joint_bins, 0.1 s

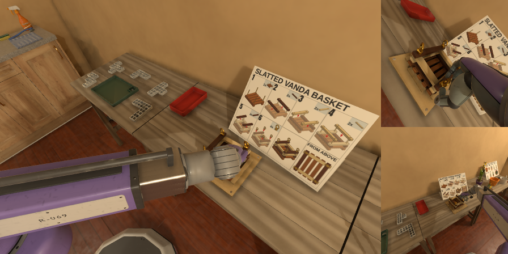R joints 42 78 74 34 -59 -67, 556 -329 879, -1 -1 -100, 98 21 -1, 12, tips 18 26 104, 18 69 105, 6 36 87, -9 31 79, -19 32 71. Torso joints 697. Base. Camera 228 -480 1485, 51 45 -73, 54 -83 -14

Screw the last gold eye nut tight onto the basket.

128 130 146 129 100 92 21 128 128 128 128 126 128 128 128 128 128 128 128 128 128 128 128 128 128 128
